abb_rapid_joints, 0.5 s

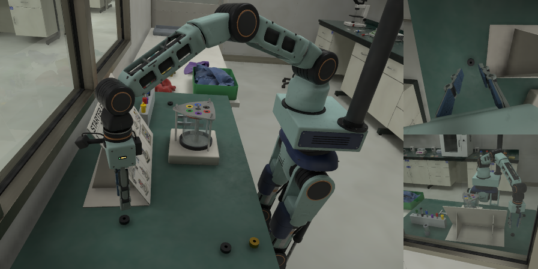R joints -26 63 9 56 -10 62 15, 594 334 100, -1 -1 -100, 35 -94 0, 45. Torso joints 458. Base. Camera 451 933 642, -7 -86 -50, -100 4 8
MoveAbsJ [-26.3,62.8,9.3,56.4,-9.6,61.9,14.9], vmax, fine, tool0;
g_MoveTo 45.4;
Set_torso [458.3];
Set_base [0.0,0.0,0.0];

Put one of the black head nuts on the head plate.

MoveAbsJ [-26.4,65.2,9.0,57.4,-9.8,58.1,15.0], vmax, fine, tool0;
